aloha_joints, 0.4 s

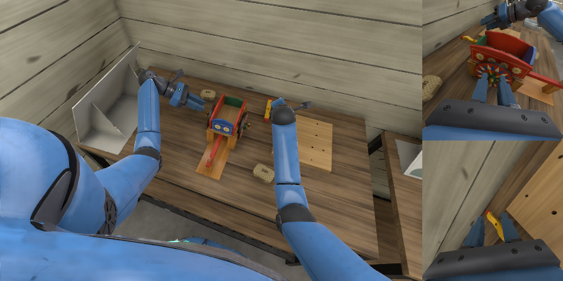R joints -19 30 79 -19 -54 -113, 767 -44 96, 85 1 -53, -37 -70 -61, 38. L joints 27 34 76 64 -110 103, 618 272 125, 22 -84 -50, -97 -26 -1, 24. Torso joints 576. Base. Head 21 55. Camera 98 26 691, 53 21 -82, 36 -93 0
[0.463, 0.596, 1.334, 1.122, -1.914, 1.790, 0.26, -0.327, 0.525, 1.383, -0.328, -0.942, -1.971, 0.40, 0.576, 0.000, 0.000, 0.000, 0.367, 0.961]

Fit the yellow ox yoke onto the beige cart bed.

[0.463, 0.597, 1.333, 1.122, -1.914, 1.790, 0.26, -0.358, 0.558, 1.250, -0.374, -0.827, -2.403, 0.40, 0.576, 0.000, 0.000, 0.000, 0.367, 0.961]
